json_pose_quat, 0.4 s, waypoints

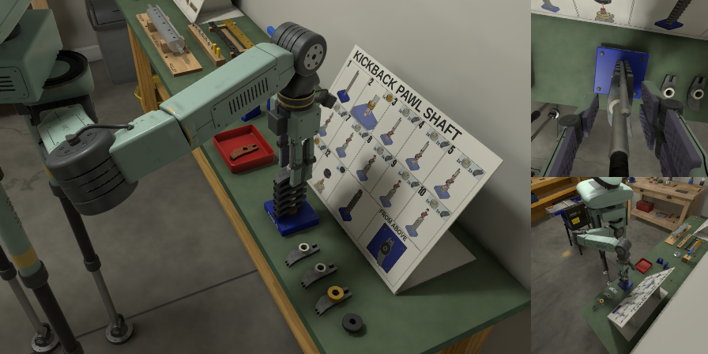R 660 -129 140, 0 0 -100, 46 -89 0, 44. Base. Camera 545 -843 761, 7 74 -67, 100 -9 0
{"arm": {"position": [0.660, -0.129, 0.140], "rotation": [0.002, -0.971, -0.238, -0.001], "gripper": 0.044}, "base": [0.000, 0.000, 0.000]}

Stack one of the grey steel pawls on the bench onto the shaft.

{"arm": {"position": [0.660, -0.129, 0.156], "rotation": [0.003, -0.971, -0.238, -0.001]}}
